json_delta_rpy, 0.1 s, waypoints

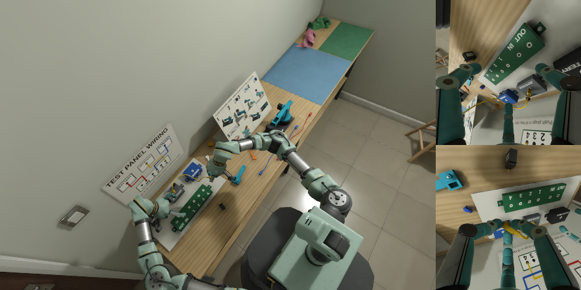R 552 -54 1013, 20 26 -94, 52 79 33, 16, tips 0 -21 147, 13 6 149, -12 6 149. L 599 183 973, -12 -38 -92, 28 87 -40, 104, tips 0 60 147, 52 -30 147, -52 -30 146. Base. Camera 142 212 2069, 41 -34 -85, -75 -65 -10

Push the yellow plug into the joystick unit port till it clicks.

{"right": {"position": {"x": 5.3, "y": 7.8, "z": -1.8}, "rotation": {"roll": -7.9, "pitch": 5.5, "yaw": 10.7}, "grip": 0.01, "thumb": {"thumb_x": 0.0, "thumb_y": -0.1, "thumb_z": 0.0}, "index": {"index_x": -4.4, "index_y": -0.7, "index_z": -1.8}, "middle": {"middle_x": 4.3, "middle_y": -0.2, "middle_z": -1.4}}, "left": {"position": {"x": 0.0, "y": -0.4, "z": 0.9}, "rotation": {"roll": 0.1, "pitch": 0.0, "yaw": 0.5}, "thumb": {"thumb_x": 0.0, "thumb_y": 0.1, "thumb_z": 0.1}, "index": {"index_x": 0.0, "index_y": -0.1, "index_z": -0.5}, "middle": {"middle_x": -0.3, "middle_y": -0.2, "middle_z": 0.0}}, "base": {"forward": 0.5, "left": 0.8, "turn_left": 0.0}}
